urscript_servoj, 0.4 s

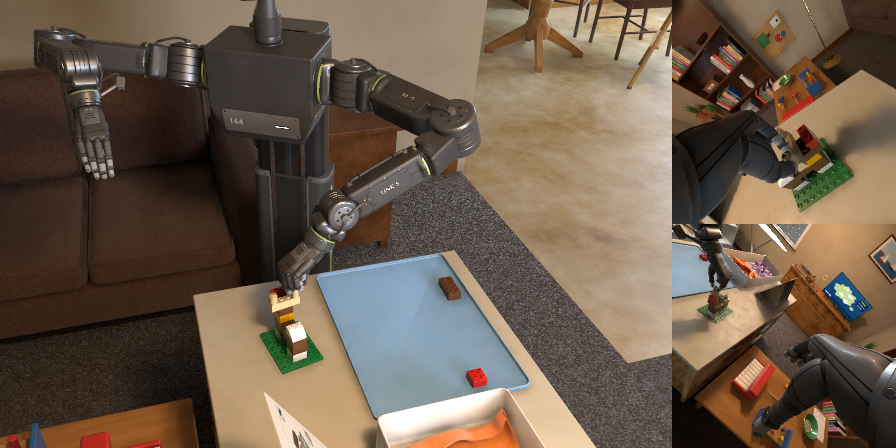R joints 115 75 -98 125 -84 64 -165, 440 -226 358, 0 0 -100, 79 61 0, 81, tips 13 -10 103, 18 89 104, 3 90 105, -11 90 102, -24 88 86. L joints 96 62 -120 115 72 -30 13, 475 194 140, 1 0 -100, -68 73 -1, 4, tips 12 -27 105, 14 -50 106, 6 -37 56, -8 -34 51, -17 -32 46. Torso joints 770. Base. Camera 1500 554 1054, -80 -21 -57, -26 96 1
servoj([2.0152, 1.3107, -1.7029, 2.1888, -1.4642, 1.1180, -2.8784]) # right
rq_move(0) # right
set_thumb([0.013, -0.010, 0.103]) # right
set_index([0.018, 0.089, 0.104]) # right
set_middle([0.003, 0.090, 0.105]) # right
set_ring([-0.011, 0.090, 0.102]) # right
set_little([-0.024, 0.088, 0.086]) # right
servoj([1.6810, 1.0889, -2.1016, 2.0113, 1.2613, -0.5164, 0.2352]) # left
rq_move(243) # left
set_thumb([0.012, -0.027, 0.105]) # left
set_index([0.014, -0.050, 0.106]) # left
set_middle([0.006, -0.037, 0.056]) # left
set_ring([-0.008, -0.034, 0.051]) # left
set_little([-0.017, -0.032, 0.046]) # left
set_torso([0.770])
set_base([0.000, 0.000, 0.0000])

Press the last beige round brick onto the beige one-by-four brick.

servoj([2.0146, 1.3133, -1.7035, 2.1919, -1.4658, 1.1169, -2.8778]) # right
set_middle([0.003, 0.089, 0.105]) # right
servoj([1.7296, 1.0986, -2.1081, 2.0341, 1.2984, -0.5442, 0.2266]) # left
rq_move(228) # left
set_thumb([0.012, -0.024, 0.105]) # left
set_index([0.014, -0.054, 0.106]) # left
set_little([-0.016, -0.032, 0.046]) # left
set_torso([0.771])
set_base([0.000, 0.000, -0.0004])
